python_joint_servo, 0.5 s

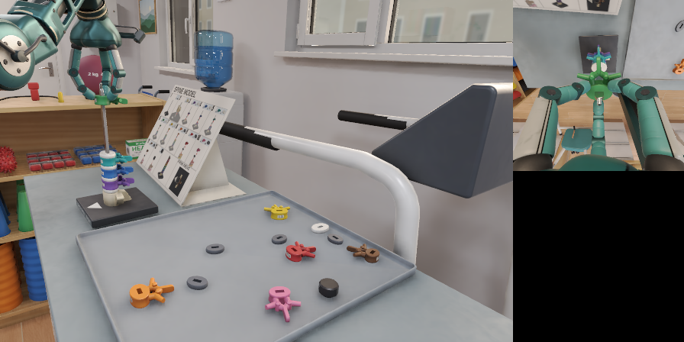R joints -45 42 92 10 -94 168, 445 393 1142, 0 0 -100, -48 -87 0, 31, tips 0 -24 153, 22 13 153, -19 11 152. Torso joints 815. Base. Camera 272 -439 1231, 55 77 -31, 82 -57 4
arm.servo_j([-0.787, 0.729, 1.600, 0.178, -1.644, 2.939])
arm.gripper.move(0.031)
arm.move_thumb(0.000, -0.024, 0.153)
arm.move_index(0.022, 0.013, 0.153)
arm.move_middle(-0.019, 0.011, 0.152)
torso.move(0.815)
base.move(0.000, 0.000, 0.000)

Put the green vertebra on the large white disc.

arm.servo_j([-0.787, 0.678, 1.567, 0.176, -1.564, 2.924])
arm.gripper.move(0.016)
arm.move_thumb(0.000, -0.021, 0.152)
arm.move_index(0.013, 0.011, 0.150)
arm.move_middle(-0.010, 0.008, 0.148)
base.move(0.000, 0.000, 0.001)
